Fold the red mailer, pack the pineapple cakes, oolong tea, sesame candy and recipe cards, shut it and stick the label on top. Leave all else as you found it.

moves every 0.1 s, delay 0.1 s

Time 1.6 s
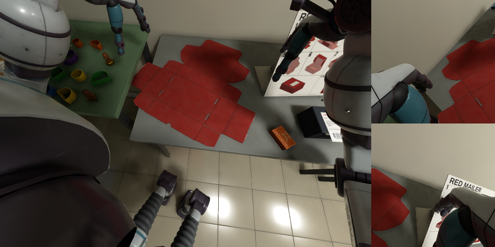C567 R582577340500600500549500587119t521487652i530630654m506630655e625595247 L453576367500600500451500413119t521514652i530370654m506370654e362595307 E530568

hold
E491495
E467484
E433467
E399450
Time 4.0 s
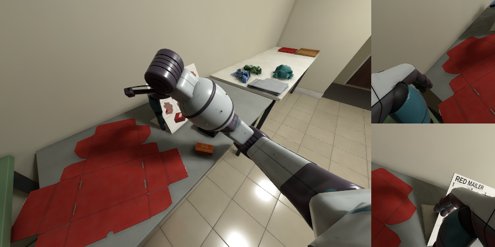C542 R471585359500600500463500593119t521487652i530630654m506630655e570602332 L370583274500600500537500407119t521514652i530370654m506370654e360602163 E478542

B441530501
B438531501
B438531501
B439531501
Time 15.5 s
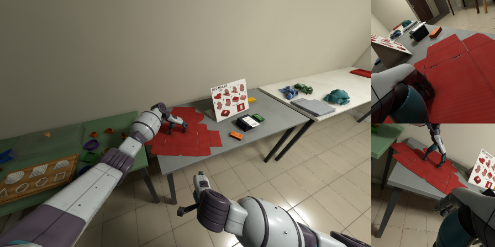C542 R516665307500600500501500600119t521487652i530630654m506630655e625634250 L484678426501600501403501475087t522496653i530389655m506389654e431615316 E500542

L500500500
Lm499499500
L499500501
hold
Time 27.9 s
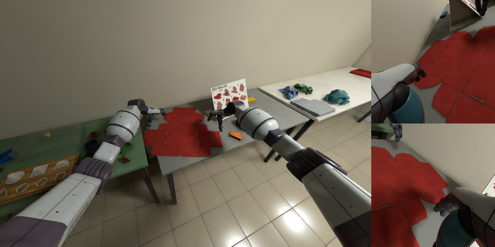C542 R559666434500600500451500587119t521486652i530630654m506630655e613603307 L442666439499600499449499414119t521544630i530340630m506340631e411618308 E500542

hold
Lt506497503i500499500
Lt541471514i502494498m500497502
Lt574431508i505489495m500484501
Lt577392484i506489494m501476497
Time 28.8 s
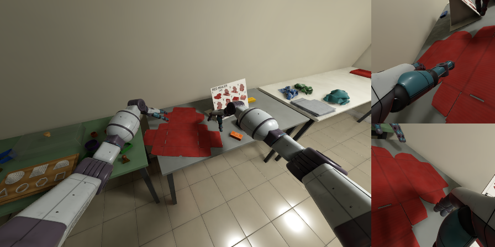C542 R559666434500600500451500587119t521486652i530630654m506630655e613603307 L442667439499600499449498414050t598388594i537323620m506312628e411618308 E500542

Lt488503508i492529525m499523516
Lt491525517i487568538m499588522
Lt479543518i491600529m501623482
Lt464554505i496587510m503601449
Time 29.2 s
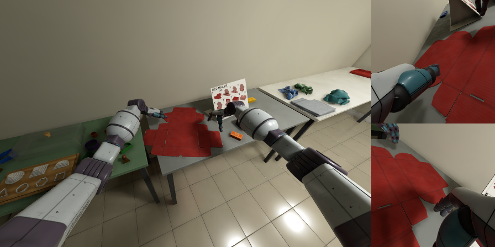C542 R559666434500600500451500587119t521486652i530630654m506630655e613603307 L442667438499600499448498414000t573389605i526367652m505371653e411618308 E500542

Lt461548493i500550498m503546445
Lt475528491
Lt488513495i500503499m500502491
Lt495503496i500503499
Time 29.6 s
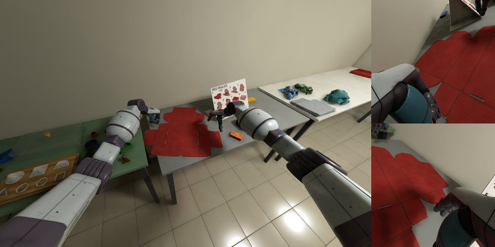C542 R559666434500600500451500587119t521486652i530630654m506630655e613603307 L442667439499600499448499414000t534443603i525433656m509445595e411618308 E500542

Rt506503501i500503499m500501500 Li500502499
Rt542529502i502516493m500510499 Lt498502498i501505499
Rt570565487i505533481m500527494 Li501506499
Rt567598462i507541470m500545482
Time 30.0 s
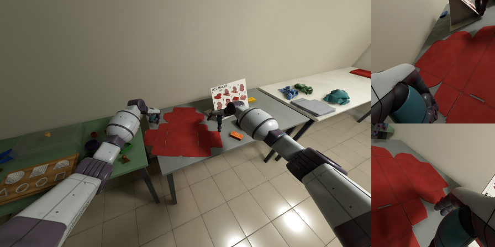C542 R559666434500600500451500587112t563512654i532645647m506642653e613603307 L442667439499600499448499414000t530445600i526439654m508446593e411618308 E500542

Rt521608443i505529477m501541479 Li500502499
Rt485581452i503516485m501529480
Rm500515487
Rt487512494i499498502m500505495 Li500499501
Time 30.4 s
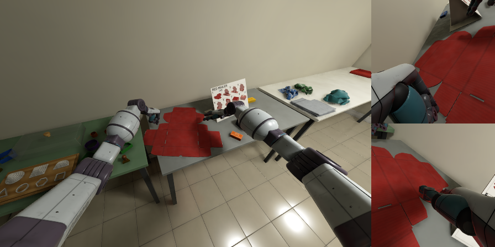C542 R559666434500600500451500587041t587617598i537673625m506684631e613603307 L442667439499600499448499414000t530446600i526441653m508446593e411618308 E500542

Rt494494507i492474520m499474518
Rt491475515i488433532m499415525 Li500499500
Rt478459514i491405524m501378486
Rt464448501i497419506m503400450 Li500501500
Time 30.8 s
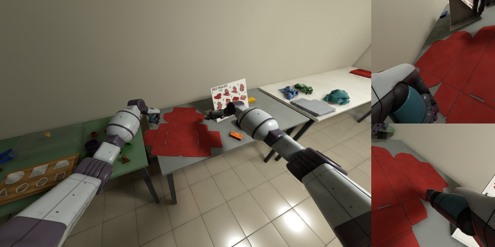C542 R559666434500600500451500587000t572609607i526625655m505630654e613603307 L442667439499600499448499414000t530446600i526440653m508446593e411618308 E500542

Rt464455492m503451446 Li500502500
Rt475472493 Li500501500
Rt488488496i499500500m501497491
Rt486491495i499508503m500500494
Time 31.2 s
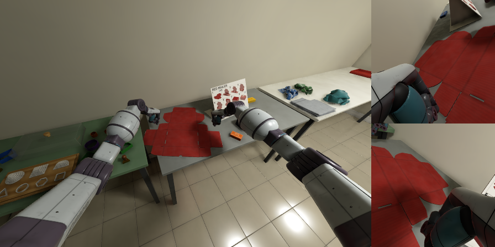C542 R559666434500600500451500587000t544564606i527553651m509554598e613603307 L442667439499600499448499414000t530446600i526440654m508446593e411618308 E500542

R501505501t487491496i499508503 L499504501
R502513504t489494496i499508503 L496511503
R503520506t488494494 L494518504
R502521508t487491497 L493521504
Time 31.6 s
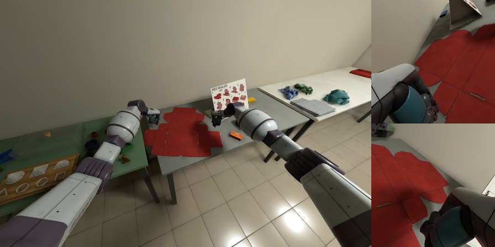C542 R560669435500600500451500587000t544565606i527551650m509555593e612604307 L441669439499600499448498414000t530446600i526440654m508446593e411618308 E500542

R501521508t489493495 L494520504
R501521507t487494495e488502506 L493519504
R501517505t489493496 L495515504
Rt489492496 L497508502
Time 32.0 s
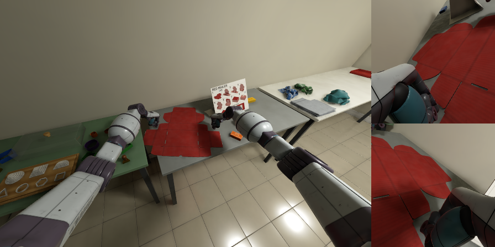C542 R560678438499600499451500587000t544565606i527551650m509555593e607605309 L438678441499600499448498414000t530446600i526440654m508446593e413617309 E500542

Rt487490497
Rt487491494
Rt488494493
R500502500t489492496 L500501500
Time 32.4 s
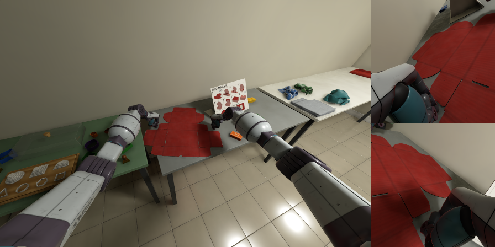C542 R561679438500600500451500587000t544565606i527550650m509555593e605605310 L437679441499600499448499414000t530446600i526440654m508446593e414617310 E500542

R500503500t487491496 L500502500
R500503500t489493495 L500503500
R501502500t487492494 L500503499
R501502500t489494495i498510504
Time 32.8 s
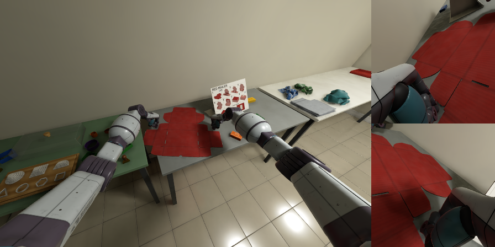C542 R561680438500600500451500587000t544565606i527550650m509555593e605606310 L437679441499600499448499414000t530446600i526440654m508446593e414617310 E500542

Rt487494495i498512504
Rt489492495i498513505
Rt489493495i498513504
R500502499t489494494i498514505 L501502499
R502501497t489493495i497515505 L502501497
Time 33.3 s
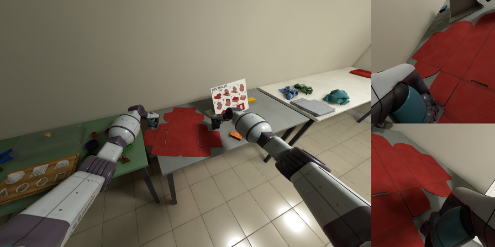C542 R561680438499600500451500587000t544564606i527552651m509555593e605606310 L437679441499600499448499414000t530446600i526440654m508446593e414617310 E500542

R503500495i497516505 L503501494
R505500493t487494495 L505501492
R506500491t488495493i497517505 L506501491
R506499491t489493495i497518505 L507501490
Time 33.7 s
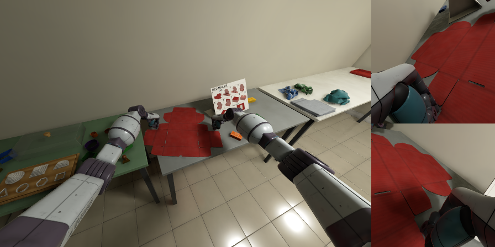C542 R562680436500600500451500587000t544564606i527553651m509555593e608606308 L439679439499600499449499414000t530446600i526440654m508446593e413619307 E500542

R505499491t487491494i497518505 L507501490
R505499491t488494493i497516505 L506502490500500500500
R505500491t489492495i498513504 L506502490
R506501491t487491494i498513504 L506501489
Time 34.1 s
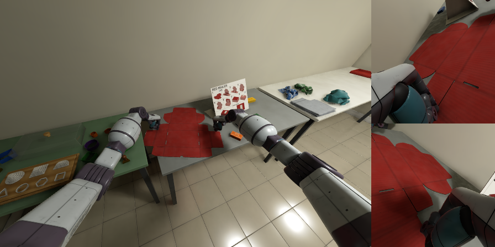C542 R564679432500600500451500587000t544565607i527554651m509555593e613607303 L442679435499600500449499414000t530446600i526440654m508446593e411624303 E500542

R506501490t489493495i498512504 L507502489
R506502490t487491493i499508503 L507502490
R506502490t488494493i499507503 L507502490i500502499
R507503491t489492495i499507503 L507502490
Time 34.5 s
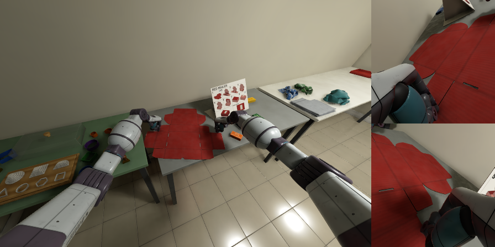C542 R566680428500600500451500587000t544565607i527552651m509555593e616608301 L444679431499600500449499414000t530446600i526440654m508446593e410626300 E500542

R507501491t487492494 L507502491
R506501491t489494495i499508503 L507502491
R507500492t489493494 L508502491i500499501
R507500492t489494495i498510503 L509502491
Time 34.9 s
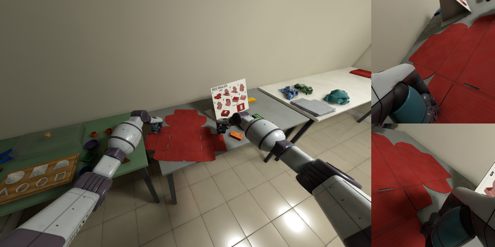C542 R569680425500600500451500587000t544563607i527552651m509555593e620608297 L447679428499600500449499414000t530445600i526442653m508446593e410628297 E500542

R507499492t489495495i498511504 L509502491
R506499493t489493494i498512504 L509502492
R508499493t489494495i498511504 L509502492
R508500493t489495495i499505502 L509502492
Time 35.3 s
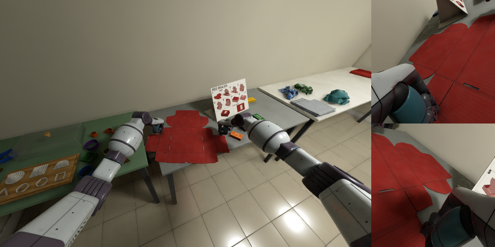C542 R572679421500600500451500587000t544563607i527553651m509555593e624608294 L450679424499600500449499414000t530446600i526442653m508446593e409631294 E500542

R508501492t489493494i499504501 L509502492
R508502492t489494495i499504501 L509502492i500501500
R508501492i499505502 L509502492
R508501493t489493494 L509502491i499500500
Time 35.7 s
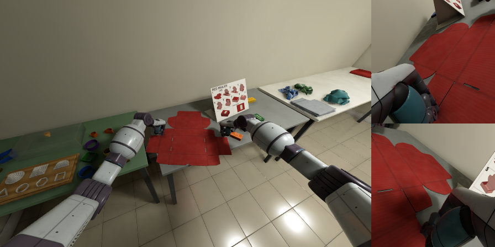C542 R575680418500600500451500587000t543563607i528547649m509555593e627608291 L453679421499600500449499414000t530446600i526441653m508446593e410632292 E500542

R508502492t489494495i498509504 L509502491
R509503492i498509503 L509502492i500499500
R508502493t490495494i498509503 L508502493
R505502495t489494495i498510503 L506502495
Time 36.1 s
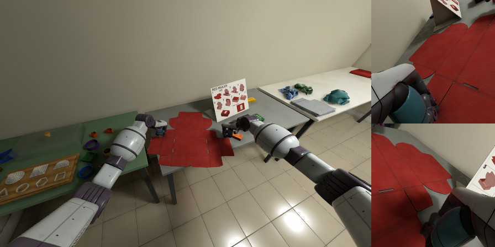C542 R579680415500600500451500587000t543563607i527552651m509555593e630607288 L457679418499600500449499414000t530446600i526441653m508446593e410634290 E500542

R502501497t489495495i498511504 L504502497i500499500
Rt489495494i498512504
Li499498501
R500502500t489494495i498514505 Li499497501
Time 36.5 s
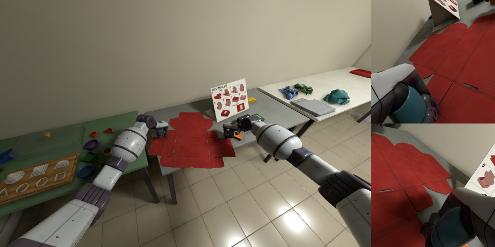C542 R580680413500600500451500587000t543562607i527552651m509555593e631607286 L458679416499600500449499414000t530446600i526441653m508446593e410635289 E500542

Rt490496494
R500496499t489494494i497515505 L501500500i499498500
R500487498t491496495 L501495500
R498478494500501500500t496498496i499506502 L501488500i500499500
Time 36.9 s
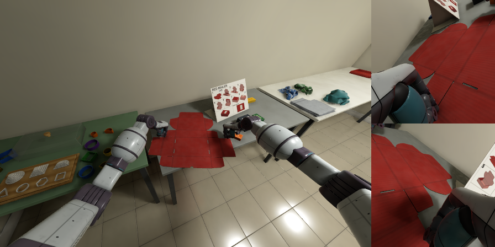C542 R580678413500600500451500587000t534556604i525566656m509555593e632607286 L458679416499600499449499414000t530446600i526440654m508446593e410635289 E500542

R494469486t498498498i501495499 L501480501
R489472475500503500500i501492498 L504479499500501500500
R484483466500504500500t497499498 L511484497500503500500
R479494461499505500500 L518490495500506500500i500499500
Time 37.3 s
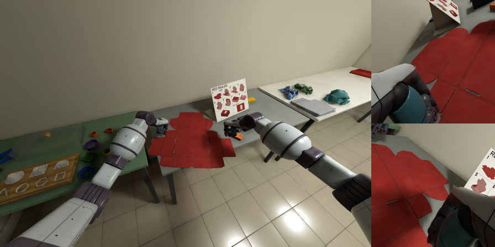C542 R576667404500600501454500589000t531554601i526561654m509555593e639604280 L461671416499600500447499415000t530446600i526440654m508446593e409634290 E500542

R477497461499506500500 L522495495499507500500
R477497461499506500500 L523498496499507499500
R477498460500506500500 L522499496500507499500
R478499459500506500500e509503481 L521500495500507500500
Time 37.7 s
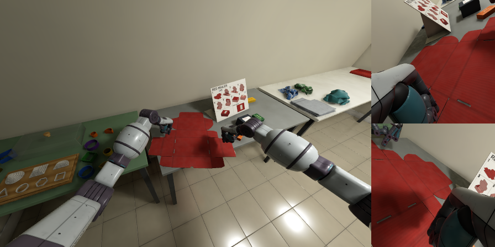C542 R566666387500600500462500593000t530554600i526560654m509555593e644605270 L470670413499600499439499421000t530446600i526441653m508446593e412633292 E500542

R477500459499506500500 L521499495500507500500
R476501460499505500500 L522499495500507500500
R476501461499505500500 L522499495500507499500
R476500460499506500500 L523499495500507499500
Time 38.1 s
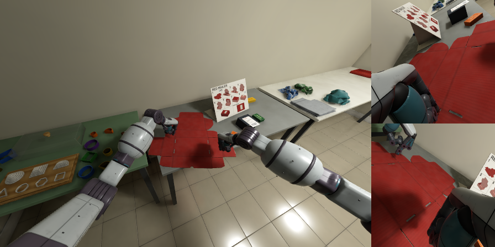C542 R558666373500600500469500595000t530554600i526560654m509555593e645607265 L477669412499600500432499427000t530446600i526441653m508446593e414633293 E500542

R476501459499506500500 L523500495500507500500
R476502458500506500500 L523500495500507500500
R477501459500506500500 L523500495499507499500
R476500459499506500500e495512489 L523500495499507499500
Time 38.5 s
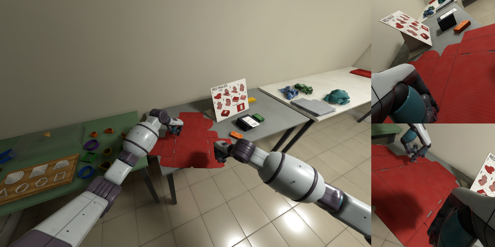C542 R548666356500600501478499597000t530554600i526560654m509555593e645611258 L487669410499600500425499434000t530446600i526441653m508446593e418633295 E500542

R475500460499506500500 L522500496500507500500
R476502461499505499500 L522500496500507500500
R477503462499505499500 L523500495500507499500
R478505462500506499500 L523501495500507499500
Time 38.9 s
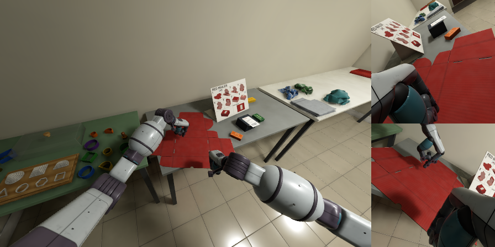C542 R539666339500600500486500599000t530554600i526560654m509555593e642617253 L496669408500600500419500442000t530446600i526441653m508446593e422632297 E500542

R477508462500506500500 L522502495500507500500
R478514464500506500500e484521486 L520505496500506500500
R479522468499505500500 L519508497500504500500
R482530471499505499500 L517515498500503500500
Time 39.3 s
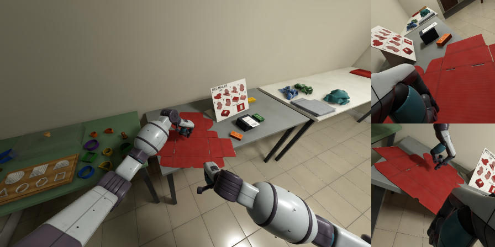C542 R528671323500600500495500600000t530554600i526560654m509555593e634628246 L506671406500600500414500450000t530446600i526441653m508446593e428632300 E500542

R483535472499504499500 L514519499
R485532476500503500500 L510518500
R489525482500503500500 L507513500
R493515489 L504508500
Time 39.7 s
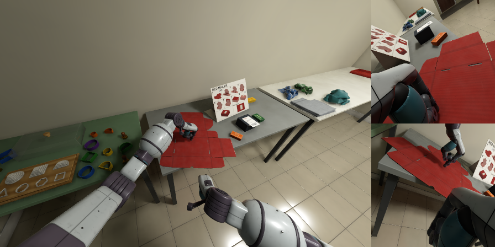C542 R523683314500600500500500600000t530554600i526560654m509555593e629634239 L510677406500600500413500451000t530446600i526441653m508446593e431633299 E500542

R497507495
hold
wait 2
L499501499
L499503499
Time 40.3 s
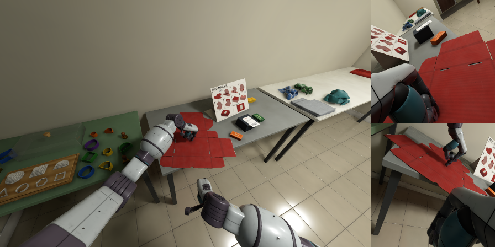C542 R522686312500600500501500600000t530554600i526560654m509555593e627637236 L511678406500600500413500451000t530446600i526441653m508446593e432633299 E500542

L498504500
L498506500
Li499498501
hold
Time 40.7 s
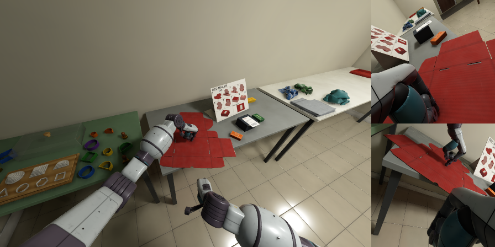C542 R522686312500600500501500600000t530554600i526560654m509555593e627637237 L511679406500600500413500451000t530446600i526441653m508446593e432633299 E500542

hold
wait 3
Rt502502501i499506502m500500501
Rt515515507i496540505m499499518
Rt531534510i499579495m497536555
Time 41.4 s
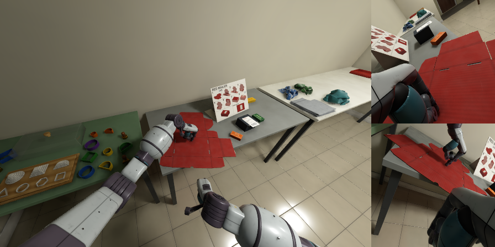C542 R522686312500600500501500600000t531555601i525563655m508554594e627637237 L511679406501600500413501451000t530446600i526441654m508446593e432634299 E500542

Rt538548503i506598473m497601553
Rt531553490i514579461m499625517
Rt514544479i512545467m501595483
Rt502526483i508518483
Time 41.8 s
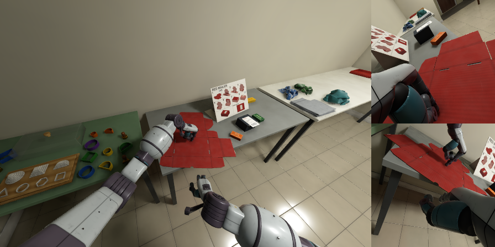C542 R522686312500600500501500600035t576609605i532666632m506662647e627637237 L511679406501600500413501451000t530446600i526441654m508446593e432634299 E500542

Rm500513489
Rt495504497m500508492
R500504502t498502498
R500510505t499501500
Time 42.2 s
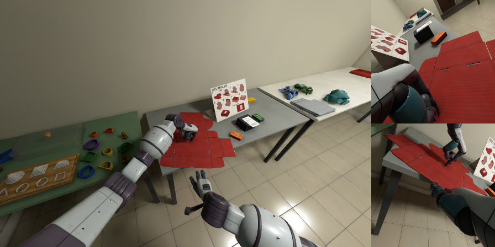C542 R522686312500600500501500600033t573628591i537675623m506688628e627637237 L511679406501600500413501451000t530446600i526441654m508446593e432634299 E500542

R500514507501500500500i501503496e500500502
R501515507i501501498
R501515507i501502497
R501515508t500499500
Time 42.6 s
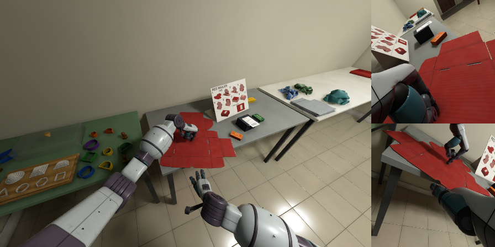C542 R522692315500600500501500600033t573628592i537674624m506689626e626637237 L511679406501600500413501451000t530446600i526441654m508446593e432634299 E500542

R500511507 L498505500
R500506504t499500500
L498506500
hold
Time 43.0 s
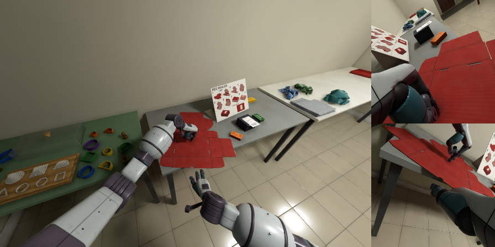C542 R522695316500600500501500600034t573628592i537674624m506689626e626637237 L511679406501600500413501451000t530446600i526440654m508446593e432634299 E500542

hold
R500502503501500500500
R500504506503500500500
R500506508504500500500
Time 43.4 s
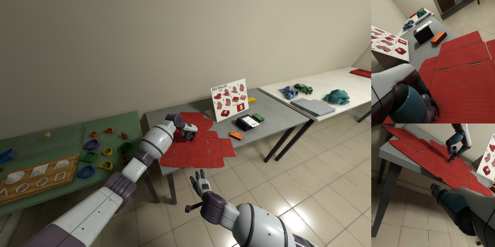C542 R522695317500600502501498600033t572628592i537674624m506689626e626638237 L511679406501600500413501451000t530446600i526440654m508446593e432634299 E500542

R500507509505500500500
R500507511506500500500
R500507512506500500500 Li500499500
R500506512506500500500
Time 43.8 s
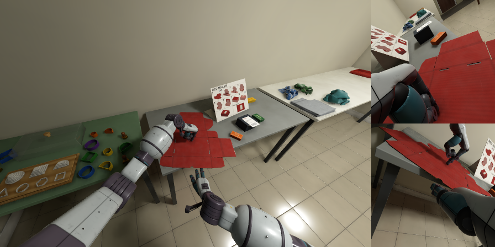C542 R522698321500600509501491600033t572628592i537674624m506689626e625638236 L511679406501600500413501451000t530446600i526440654m508446593e432634299 E500542

R500505512506500500500
R499499509506500501500m500501499e500500501 Li499497500
R498494506504500501500m500501498
R499490503502500500500
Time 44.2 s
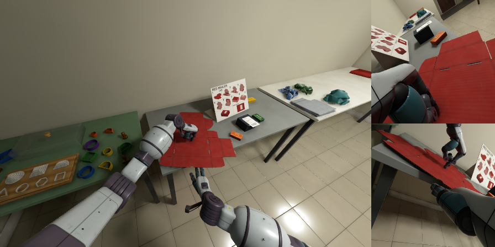C542 R522698325500599517501483599033t572628592i537674624m506688627e624639235 L511679406501600500413501451000t530446600i526441653m508446593e432634299 E500542

R499487501m500502497 Li499496501
R499486500m500503496
R499486501 Li499495501
R499486502
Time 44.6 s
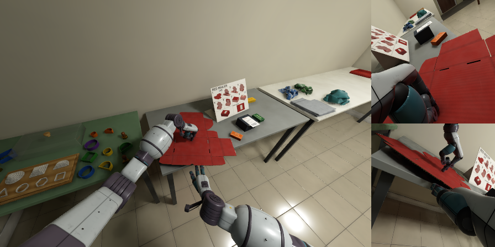C542 R521693325500599517501483599033t572628592i537674624m506688627e625638236 L511678406501600500413501451000t530446600i526441653m508446593e431633299 E500542

R499485504m501503496 L499508500i499494501
R499486505m501504496 L499508500i499493501
R500487506 L499508500
R500487508e501497509 L499508500i499492502
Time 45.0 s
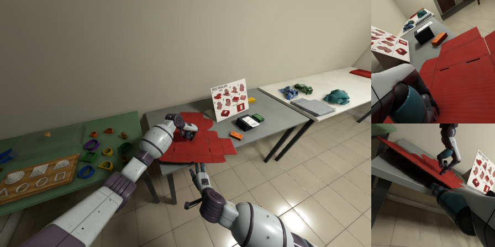C542 R521688326500599517502483599033t572628592i537674624m505689626e625638238 L511677406501600500413501451000t530446600i526441653m508446593e432633299 E500542

R500488510
R500489512 L500508500i498491502
R500490513m501502497
R501490514 L500509499i498490502
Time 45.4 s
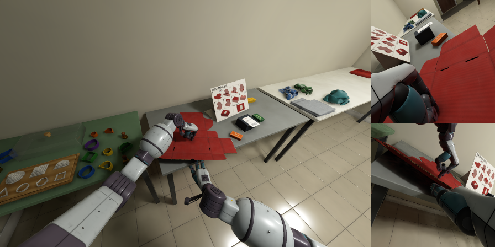C542 R521684330500598517501483598034t572628592i537674624m506690626e625638241 L511677406501600500413501451000t530446600i526441653m508446593e432633300 E500542

R501492514 L500509499
R501493514 L500509499i498489502
R501493515m500504495 L501509499
R500494516 L501509499i498489502
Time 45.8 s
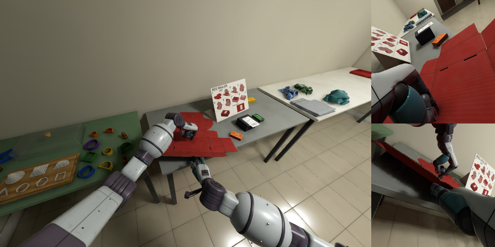C542 R521680335500598517501483598033t572628592i537674624m507688628e624637244 L511676407501600501413501451000t530446600i526439654m508446593e432633300 E500542

R500495517e499498512 L501509499
R501497517
R501498517m501505494 L501510498i498489502
R501500514 L502510497
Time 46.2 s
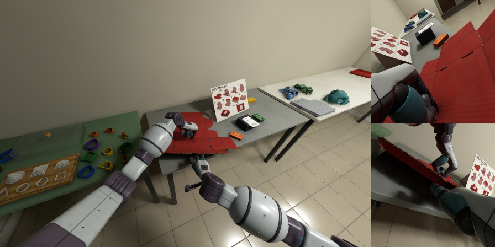C542 R522679340500598517501483598033t572628592i537674624m506688628e623637248 L511675407501600501413501451000t530446600i525438654m508446593e432633300 E500542

R501499511m501506494 L502510497
R501499507m500506493 L502510497
L502509497
Rm500506492
